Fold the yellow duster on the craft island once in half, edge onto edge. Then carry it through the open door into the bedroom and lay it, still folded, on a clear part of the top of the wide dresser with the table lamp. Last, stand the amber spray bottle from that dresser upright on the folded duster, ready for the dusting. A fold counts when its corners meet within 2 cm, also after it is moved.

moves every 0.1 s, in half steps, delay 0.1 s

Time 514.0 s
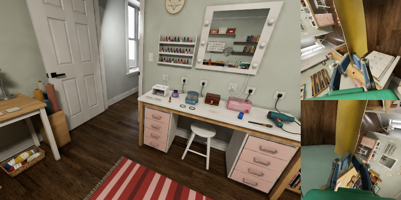C523 R219583096530562573523421557004e254483054 L185583110529562573476579443004e130484104

B549505501
B552505500
B554506500
B557507500
B560507500
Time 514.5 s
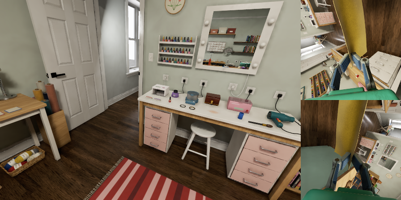C523 R225583120530561573523421557004e261483081 L192583134529562573477579443004e137484131

B562507500
B564507500
B567507500
B569507500
B570507500
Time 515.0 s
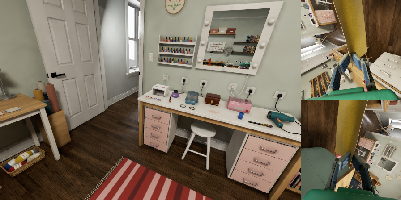C523 R234583153530562573523421557004e270483113 L201583167529562573477579443004e146484164

B571508500
B573508501
B574508501
B576508500
B577508500
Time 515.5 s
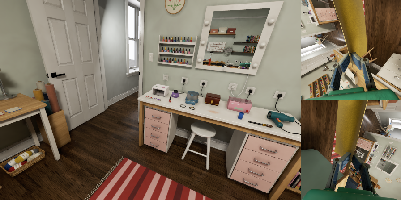C523 R245583190530562573522421557004e281483150 L211583204529562573477579443004e157484200

B578509500
B578509500
B579509500
B579508501
B580508501
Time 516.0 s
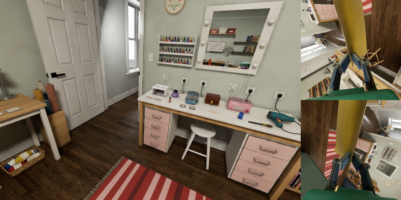C523 R256583230530562573522421557004e292483190 L222583244529562573477579443004e168484240

B580509500
B580509500
B579509500
B579508500
B579508500
